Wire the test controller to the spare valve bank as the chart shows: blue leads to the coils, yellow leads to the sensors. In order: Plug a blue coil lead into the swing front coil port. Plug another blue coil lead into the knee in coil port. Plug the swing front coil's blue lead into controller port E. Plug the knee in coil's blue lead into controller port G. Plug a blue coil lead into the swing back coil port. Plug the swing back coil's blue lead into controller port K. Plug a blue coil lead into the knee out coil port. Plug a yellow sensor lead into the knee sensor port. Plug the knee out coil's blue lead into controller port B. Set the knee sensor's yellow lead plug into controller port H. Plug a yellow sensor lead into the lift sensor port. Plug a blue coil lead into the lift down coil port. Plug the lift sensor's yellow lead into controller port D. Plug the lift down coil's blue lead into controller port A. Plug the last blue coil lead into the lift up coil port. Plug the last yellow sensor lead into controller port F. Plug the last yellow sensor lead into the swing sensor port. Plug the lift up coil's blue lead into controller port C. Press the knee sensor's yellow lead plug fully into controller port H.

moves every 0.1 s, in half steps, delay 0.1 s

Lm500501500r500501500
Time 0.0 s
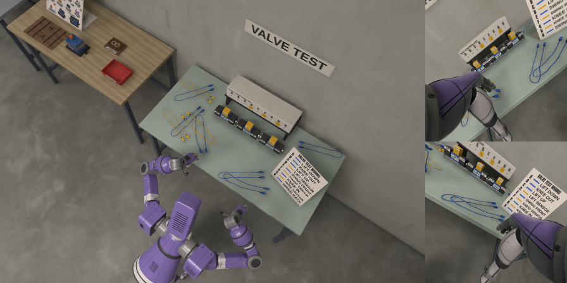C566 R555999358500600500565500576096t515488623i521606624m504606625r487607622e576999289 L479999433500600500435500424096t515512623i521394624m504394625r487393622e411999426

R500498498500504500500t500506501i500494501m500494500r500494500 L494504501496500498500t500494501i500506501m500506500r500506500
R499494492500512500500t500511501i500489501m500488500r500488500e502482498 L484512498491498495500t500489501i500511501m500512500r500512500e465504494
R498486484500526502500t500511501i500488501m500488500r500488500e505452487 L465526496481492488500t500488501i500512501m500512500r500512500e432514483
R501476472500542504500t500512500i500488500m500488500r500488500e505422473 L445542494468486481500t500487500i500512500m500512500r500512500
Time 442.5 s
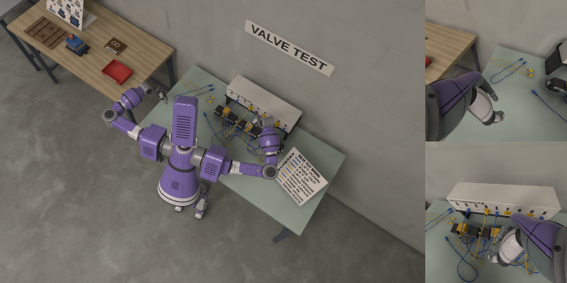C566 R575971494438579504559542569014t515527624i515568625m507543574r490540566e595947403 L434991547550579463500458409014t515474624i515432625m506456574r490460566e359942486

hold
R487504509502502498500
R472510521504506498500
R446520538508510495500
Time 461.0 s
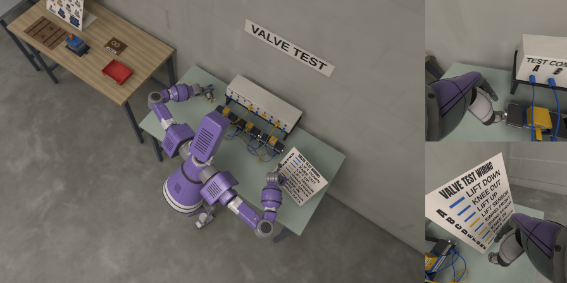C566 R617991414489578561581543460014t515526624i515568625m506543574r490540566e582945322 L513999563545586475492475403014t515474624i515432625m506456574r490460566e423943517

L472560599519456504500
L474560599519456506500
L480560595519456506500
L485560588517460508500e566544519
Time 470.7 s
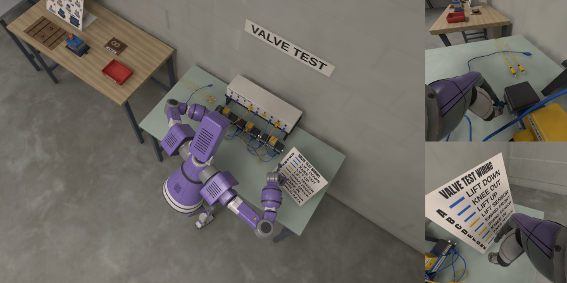C566 R617991414489578561581543460014t515526624i515568625m506543574r490540566e582945322 L519999543546586522579472445001t516464624i516441625m507455563r490457556e446969521

L509500505500498498500
L509500507500496498500
L509498507500496500500
L511498507502496500500
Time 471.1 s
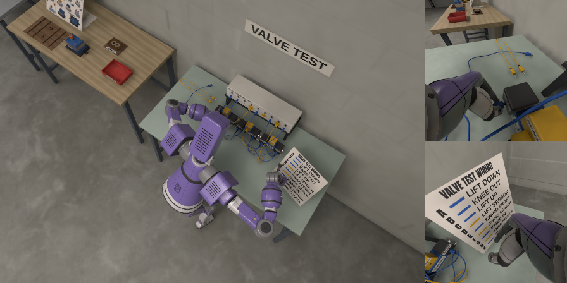C566 R617991414489578561581543460014t515526624i515568625m506543574r490540566e582945322 L519999543546586523580472447000t515464623i516441625m507455563r490457556e447970521

L513498509502496500500
L513500511
L513500513
L513500511
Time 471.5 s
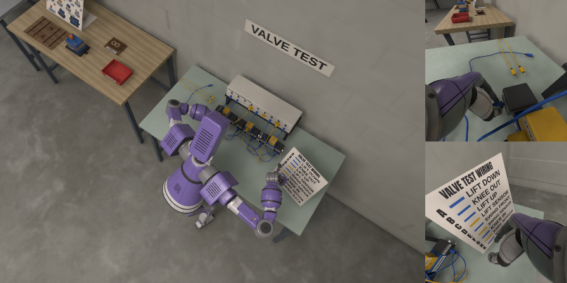C566 R617991414489578561581543460014t515526624i515568625m506543574r490540566e582945322 L520999544544586525582473449000t514463623i516441625m507455563r490457556e449971521

L511498507500500498500
hold
hold
L506498503t507477490
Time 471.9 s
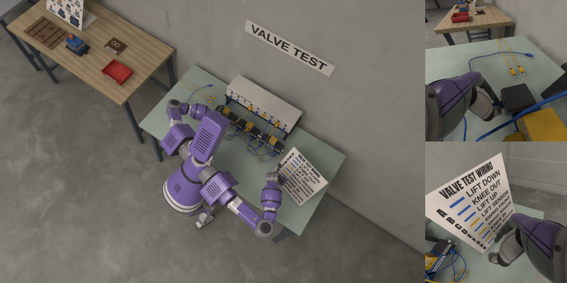C566 R617991414489578561581543460014t515526624i515568625m506543574r490540566e582945322 L521999545544586524582472449000t514463623i516440625m507455563r490457556e449971521

L502500500t505482493i504521491
L500500500t501494498i501507498
L500498500t499500500i500499500
L498494498t499501500i500499500
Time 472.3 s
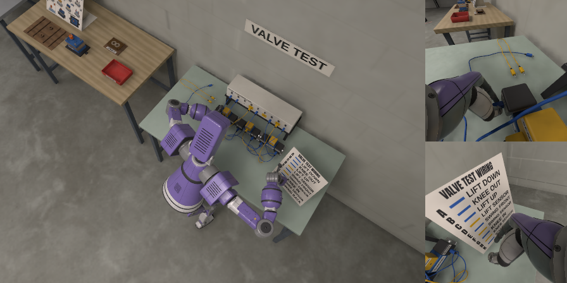C566 R617991414489578561581543460014t515526624i515568625m506543574r490540566e582945322 L520999544545586525581472449001t515464623i516440625m507455563r490457556e448971521

L496490496t500502500i500499500
L487478495500506500500t500502500i500499500
L476464501498514502500t500507500i500495500m500500502r500501502
L460454524494534505500r500501505
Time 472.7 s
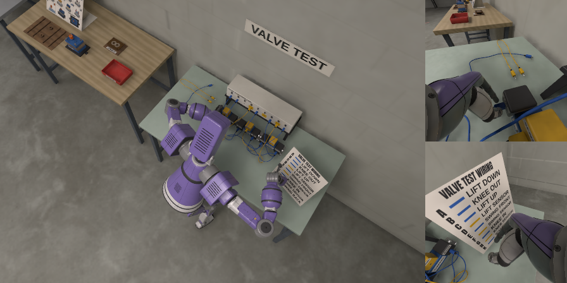C566 R617991414489578561581543460014t515526624i515568625m506543574r490540566e582945322 L519999544546586523580472447005t514466623i515437626m507455563r490457556e447969521

L451452551491552507500t501506501m500501507r500503506
L451456570491562509500m499500506r500502506
L456464577495566511500t501502501m499500506r500501505
L464478576499568510500m500500502r500500504
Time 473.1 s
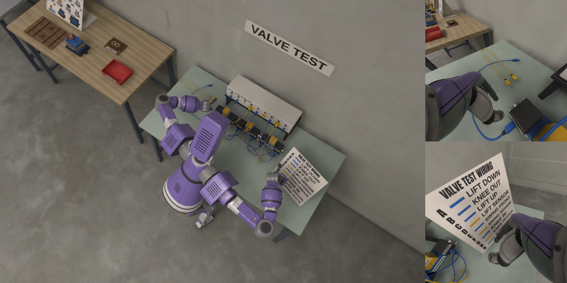C566 R617991414489578561581543460014t515526624i515568625m506543574r490540566e582945322 L509999554545589501557472423014t515473624i515432626m506456569r490460563e432955520

L470486576503568510500m500500502
L476496573507568507500m500500502
L478504573511568507500
L481514570514568503500m500500502
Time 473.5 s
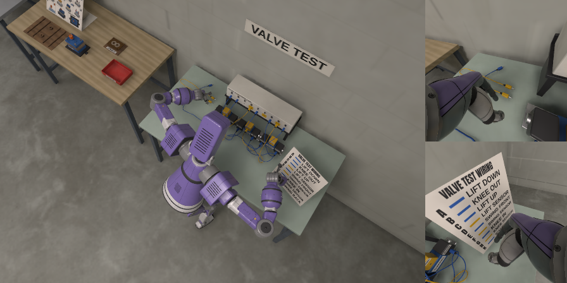C566 R617991414489578561581543460014t515526624i515568625m506543574r490540566e582945322 L503999568535592483514477404014t515474625i516432626m506456572r490460566e426948518

L487518568516566500500m500500502
L490522561516560496500
L495526551515552494500
L498532542515546492500
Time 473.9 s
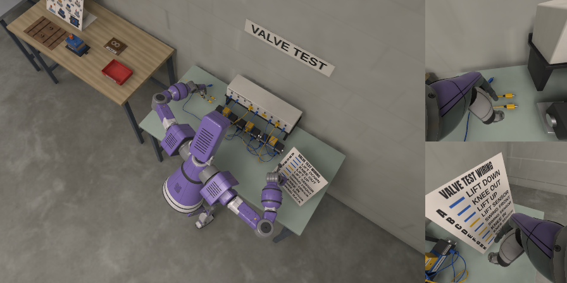C566 R617991414489578561581543460014t515526624i515568625m506543574r490540566e582945322 L500999582527594479470488405014t515474625i516432626m506456574r490460566e428950519

L504538536513542491500
L507538525511532489500e535542506
L507536513507522491500e528534503
L507526505506510495500
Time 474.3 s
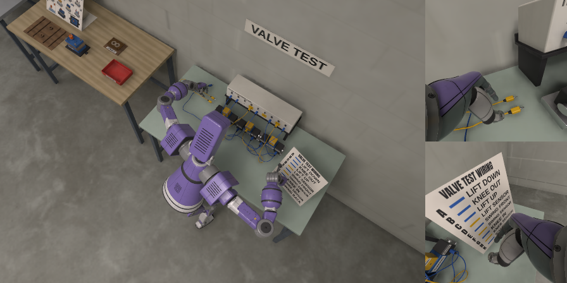C566 R617991415489578561581543460014t515526624i515568625m506543574r490540566e582945322 L500999588528594480446498416014t515473625i516432626m506456574r490460566e435959521

hold
L502504498
hold
hold
